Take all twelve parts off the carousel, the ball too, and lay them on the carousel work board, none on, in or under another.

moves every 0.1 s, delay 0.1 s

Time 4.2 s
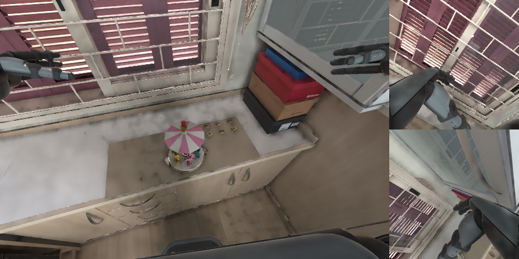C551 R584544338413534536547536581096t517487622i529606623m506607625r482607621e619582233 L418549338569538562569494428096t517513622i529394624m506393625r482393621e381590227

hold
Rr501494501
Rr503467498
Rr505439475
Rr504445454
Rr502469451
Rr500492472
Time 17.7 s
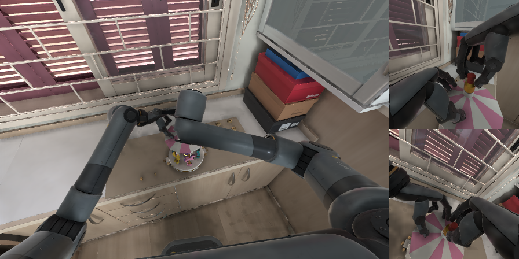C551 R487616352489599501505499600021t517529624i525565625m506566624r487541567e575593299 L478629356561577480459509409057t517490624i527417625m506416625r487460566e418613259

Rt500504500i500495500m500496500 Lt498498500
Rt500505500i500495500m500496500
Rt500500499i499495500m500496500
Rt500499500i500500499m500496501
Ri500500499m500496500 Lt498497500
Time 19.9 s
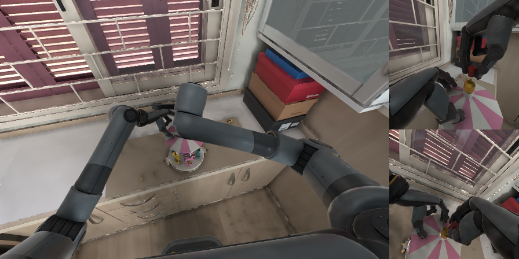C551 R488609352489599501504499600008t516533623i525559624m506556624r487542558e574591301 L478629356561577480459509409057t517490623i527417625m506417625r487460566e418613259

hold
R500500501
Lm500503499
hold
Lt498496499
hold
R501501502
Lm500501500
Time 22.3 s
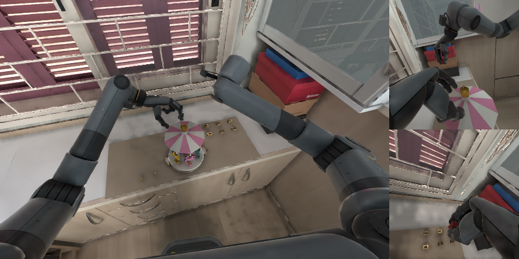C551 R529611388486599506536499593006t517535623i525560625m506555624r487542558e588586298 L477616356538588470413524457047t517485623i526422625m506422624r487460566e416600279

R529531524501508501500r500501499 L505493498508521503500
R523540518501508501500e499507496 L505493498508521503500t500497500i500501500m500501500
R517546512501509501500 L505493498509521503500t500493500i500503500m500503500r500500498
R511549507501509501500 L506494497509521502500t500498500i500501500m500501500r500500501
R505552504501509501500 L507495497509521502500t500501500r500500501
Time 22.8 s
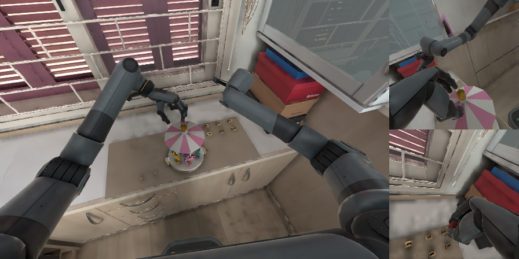C551 R540632398485598509550500587006t517535623i525560625m506555624r486543557e586590296 L479613355522594474403523499040t517480624i526424625m506424624r487460566e420591288

R503552503501508501500 L507496497509521503500r500500501
R504552504501508501500 L508496496509521503500t500501500i500501500m500501500
R504551505502509501500e481512500 L509497496509521503500i500501500m500501500e508484512
R502553503501509501500e477510502 L509497496509521503500e503479513
R501549502501507501500 L507497496509521503500e499476513
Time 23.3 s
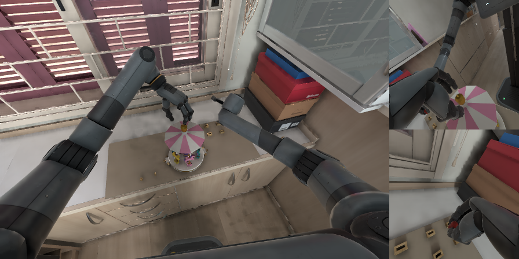C551 R543660400484598513563500577006t517535623i525560625m506555624r486543557e575598295 L483611353508598484410514541042t517483624i526424625m506424624r487460567e424583295

R500541501501504500500 L507498496508521502500e501479511
R500531501501503500500 L507499496508520502500t500499500m500501500e503481510
R501520501t500507498m500498499 L507499496508518502500e503483509
R501511500t500503499i500497499m500499499 L506499497507515502500e503488506
R500505500t500499500i500501500m500501500 L504499497505511502500e503492504
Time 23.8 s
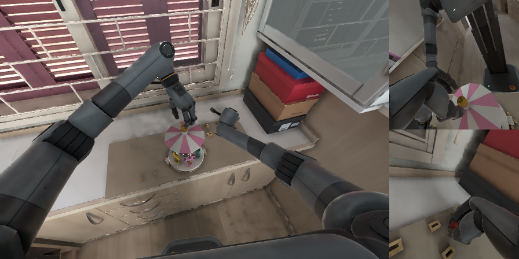C551 R544675401485598514567500574006t517535623i525560625m506555624r486543557e568600296 L486611352501600497428503569041t517482624i526424625m506425624r487460567e425574299

R500502500 L502499498503507501500e501493503
Rt500499500i500502500m500502501 L501500499501503500500
Rt500498500i500502500m500503501 L500501500
Rt500497500i500503500m500505501
Rt500491500i501508500m500515501r500498504
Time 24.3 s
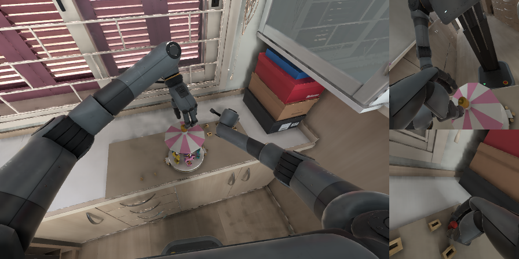C551 R544676401485598514567500574012t516532624i525563625m506556624r486543557e567600296 L487611352500600500434500575041t517482624i526424625m506425624r487460567e426572300

Rm500519501r500497506
Rm500519501r500498507
Ri500501500m500513500r500499505
Rm500508500r500500504
R500499500
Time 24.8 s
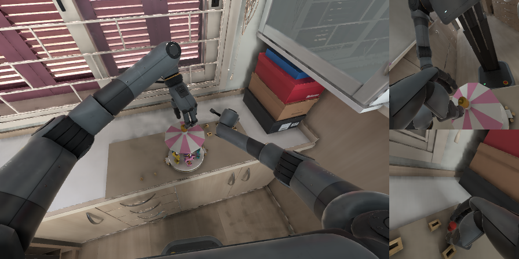C551 R544676401485598514567500574033t516524624i526570625m506576623r487540565e567600296 L487611352500600500434500575041t517482624i526424625m506425624r487460567e426572300

R500498500t500498500i500502500m500504501
Rm500499501
Rm500495501
Rm500493500
Rm500495500
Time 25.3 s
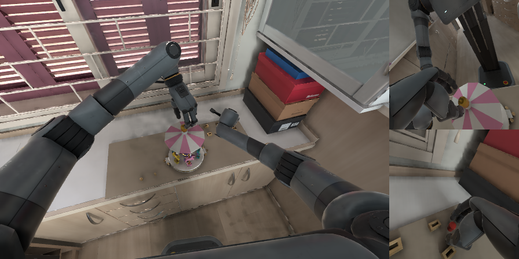C551 R544675401485598514567500574035t516522624i526572625m506574625r487540566e567600296 L487611352500600500434500575041t517482624i526424625m506425624r487460567e426572300

hold
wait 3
R500499499
hold
R500499499
hold
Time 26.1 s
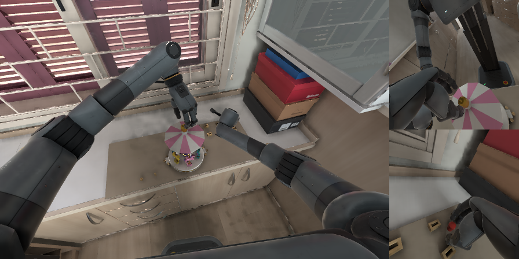C551 R544675401485598514567500574034t516522624i526572625m506572624r487540566e567600296 L487611352500600500434500575041t517482624i526424625m506425624r487460567e426572300

hold
R500489500500499500500 L499507500
R500478500 L499514501
R502469494501497501500 L500518500
R505464486501494502500 L500518498t500498500i500503500m500502500
R511462474501492503500 L501516498t500495500i500505500m500504500
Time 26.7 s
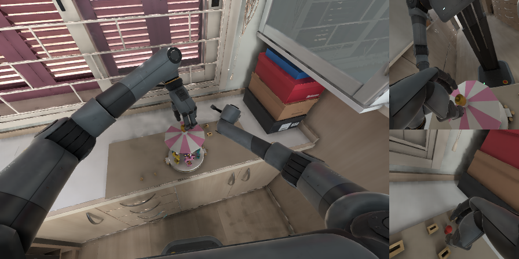C551 R544665399483597515564499576034t516522624i526572625m506572624r487540566e578600292 L487617352500600500434500575041t517482624i526424625m506425624r487460567e426574299

R514463465501491503500e552493470 L501512500t500493500i499507500m500507500
R516466463502491503500e549488469 L501506500t500489500i499511500m500511500
R516468465501491503500 L500501500500499500500t500499500i500501500m500501500
R514469467501491503500 L500499500t500495499i500503499m500502499r500500499
R513470468501492502500 L500500500500495500500t501491498i500503499m500502499r500500497
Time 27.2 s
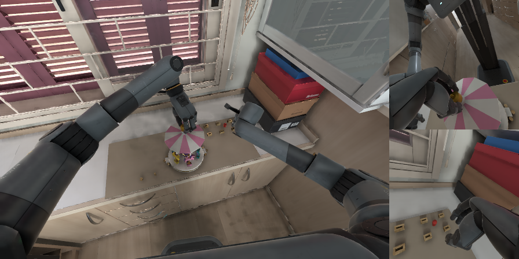C551 R551647383477596515553500585034t516522624i526572625m506572624r487540566e598595279 L487621352500600500434500575023t517474624i525434625m506434625r487460567e427575299

R511476474500494502500 L500500500500476500500t501488497i499507498m500506498
R509483482500495502500 L500500500501456500500m500505499r500500497
R505492490 L500500499501447499500r500500497
L500500498500445499500t502490498r500500497
L500500499500445499500r500500497
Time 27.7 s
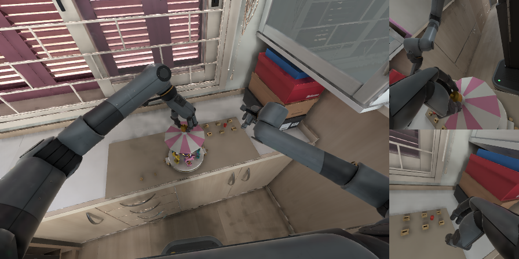C551 R556636371472595514544500590034t516522624i526572625m506572624r487540566e611588267 L487621352499600501402499519020t516471623i525434624m506436624r487460562e411585288

L501500499500445499500r500500497
R500500500 L501500498500445500500
L501501498500445500500r500499498
L501500499501446500500
L502500499501445500500
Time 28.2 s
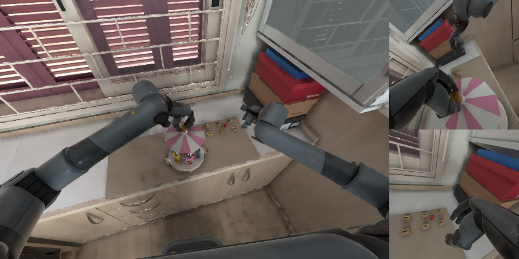C551 R556636371472595514544500590034t516522624i526572625m506572624r487540566e611588267 L487621352500600499426500433020t516471623i525434624m506436624r487460559e405593277

L502500499501445500500r500499499
L502500500500444501500
L502500500500444501500
L502500500500449501500t502493498i500504499r500499499
L502500500500469502500t501497500i500501500m500501500r500500499
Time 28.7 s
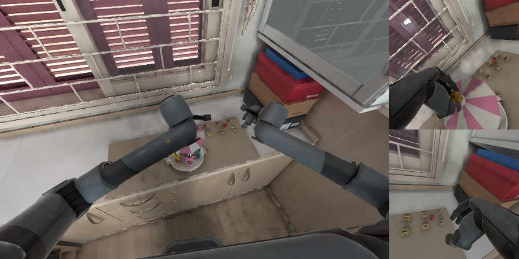C551 R556636371472595514544500590034t516522624i526572625m506572624r487540566e611588267 L488621352501600500520500402020t516471623i525434624m506436624r487458557e423604277

L501500500500494502500t500501500i500499500m500499500r500501500
L500500500499522501500t500501500i500499500m500499500r500501501e479495499
L500500500499544501500t500502500i500498500m500498500
L500500499500554501500t500502500i500497500m500498500
L499500499500556500500t500506500i501494500m500494500r500500502
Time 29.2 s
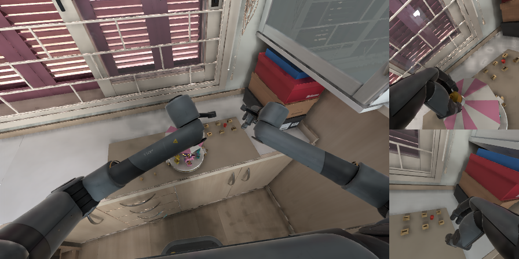C551 R556636371472595514544500590034t516522624i526572625m506572624r487540566e611588267 L488621352500600500504500400025t516474624i525432624m506433624r487459557e417602276

L498500500500555500500i500496500m500494500r500501505
L498500501500556500500t501504500r500501505
L499500501499556500500r500501506
L499500501499555500500i500499500
L499500502500556499500r500500503
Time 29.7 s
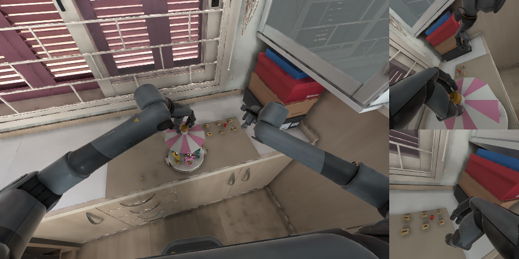C551 R556636371472595514544500590034t516522624i526572625m506572624r487540566e611588267 L488621351499600500416499446035t517479623i526428624m506427624r487460564e404589280

L499500502499556499500r500500502
L500499501499556500500
L500499501499555500500t500497500i500501500m500502500
L500499501499556500500t500498500i500499500m500501500
L500499500499553500500t500494499i500502500m500502499r500500499
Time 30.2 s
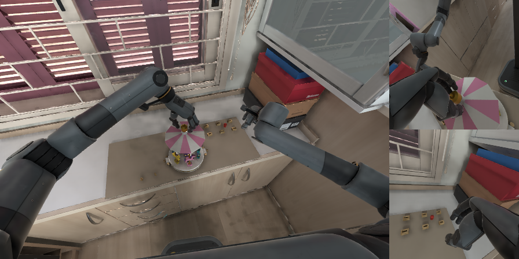C551 R556636371472595514544500590034t516522624i526572625m506572624r487540566e611588267 L487622352500600501406500535035t517479623i526427624m506427624r487460567e414580292

L501499499499532500500t500496500i500503500m500504500r500500501
Lt500496500i499509500m500509500r500500501
L499500499500500501500i499510501m500509501
L499500499500495501500t500499500i500498500m500498500r500500499
L499500500500476501500t501495499i500497499m500497499r500500497
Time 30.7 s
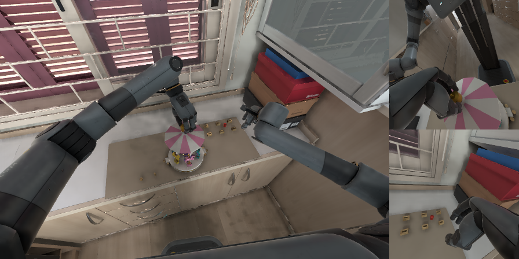C551 R556636371472595514544500590034t516522624i526572625m506572624r487540566e611588267 L488621352500600500433500574023t516474624i525434625m506436625r487460567e426574299

L499500500500456500500t502490497i500499498m500499498
L498500498500447499500i500502499r500500497
L499500497500445499500r500500497
L501500497500445499500t501492499i500505500m500503500r500500497
L502500498501445500500t501493499r500500497
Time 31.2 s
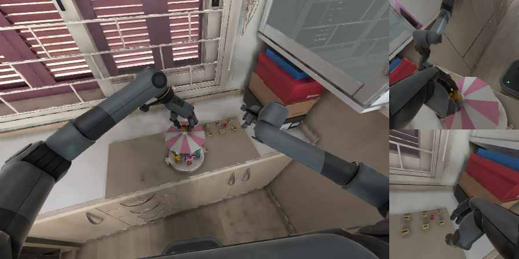C551 R556636371472595514544500590034t516522624i526572625m506572624r487540566e611588267 L487622352499600500400499509021t517470622i526431624m506433623r487460563e410583288

L502500498501444500500m500504499r500500497
L502501498501445499500t502491498i500506499m500505499
L502501499501445499500r500499497
L502500499500444499500
L502500500500444500500
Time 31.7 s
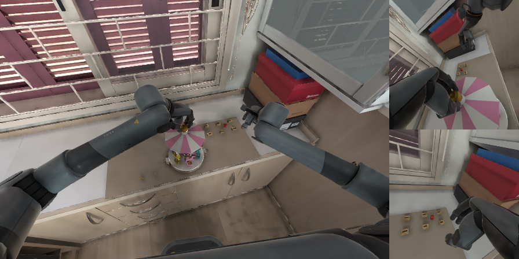C551 R556636371472595514544500590034t516522624i526572625m506572624r487540566e611588267 L488621352500600500450500414020t516470623i525433624m506434624r487459558e407596277

L503500501501445501500r500499499
L502500501501445501500
L501500501500449501500
L501500500500467501500
L501500500501488501500
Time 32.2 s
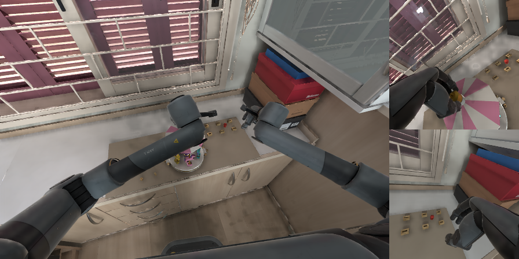C551 R556636371472595514544500590034t516522624i526572625m506572624r487540566e611588268 L488621352501600500537500407020t516471623i525433624m506435624r487458557e426603280

hold
Lt504490498r500499499
Lt503492498i500503499m500503499
R501500500 Lt500497500i500501500m500501500r500500501
L500500501499505500500t499500500i500499500m500499500r500501501
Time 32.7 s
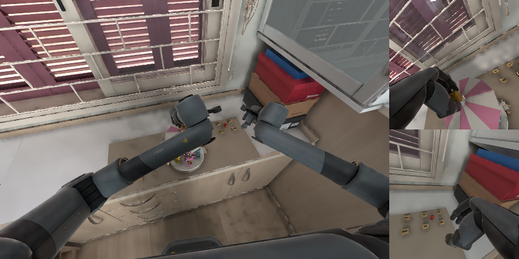C551 R556636371472595514544500590034t516522624i526572625m506572624r487540566e611588267 L488621352500600501547501412021t516471623i525433624m506435624r486457556e429603280

L500500501499525500500t499501500i500499500m500499500
L500501500500544500500t500502500i500498500m500498500e459492492
L498500500500553500500t500502500i500497500m500498500
L498499499500556500500t500506500i500495500m500495500r500500501
L499499499500556499500t501507500i500497500m500495500r500501505
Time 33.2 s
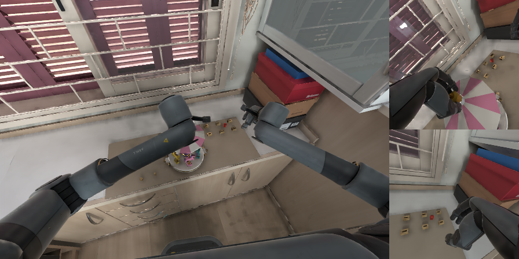C551 R556636371472595514544500590034t516522624i526572625m506572624r487540566e611587267 L488621352499600500494500400026t516474624i526430625m506432624r487458557e415600278

L500500500500556499500t501505500
L499499501500556499500r500501506
L499499501499555499500r500501505
L499499501499555499500
L499498501500555499500r500500502
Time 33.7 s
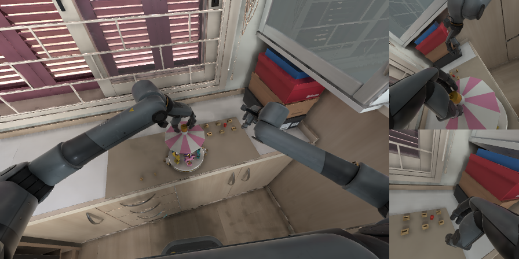C551 R556636371472595514544500590034t516522624i526572625m506572624r487540566e611588267 L487622351499600500406499465036t516480623i526427625m506427624r487460565e403584284

L500498501500556499500
L501499501499556500500t500497500i500503500m500502500
L502499500499556500500i500501500m500501500
L502499500499552500500t501493499i500503499m500503499r500500498
L501499499499532500500t500496500i500504500m500504500r500500501
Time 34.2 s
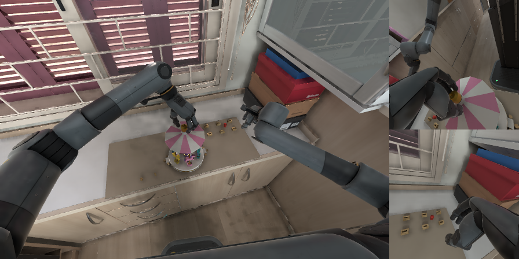C551 R556636371472595514544500590034t516522624i526572625m506572624r487540566e611588267 L487621352500600501422500563032t516477623i526429625m506429624r487460566e423574299

L500499499499510501500t500496500m500509500r500500501
L499500499500500501500t500501501i500503501m500504501
L499500499500494500500t500502500i500504500m500504500
L499500500500476500500i500505500m500499500
L499500500500456500500t500496499i500501499m500502499
